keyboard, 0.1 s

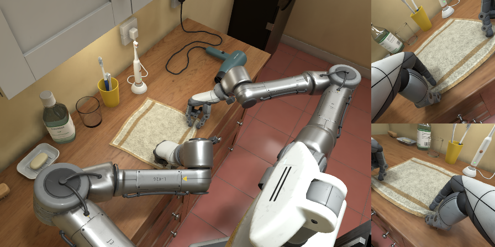R 87 860 641, -13 91 -38, -95 -1 30, 5, tips 16 36 134, 17 67 136, 7 47 81, -11 44 72. L -2 859 472, 0 100 0, 79 0 -61, 8, tips 16 -34 134, 17 -69 136, 7 -47 80, -11 -43 71. Camera 877, 5 80 60, 100 -6 0

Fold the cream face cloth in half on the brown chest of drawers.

R> x5 thumb 0 1 0 index 0 -2 -1 L> x6
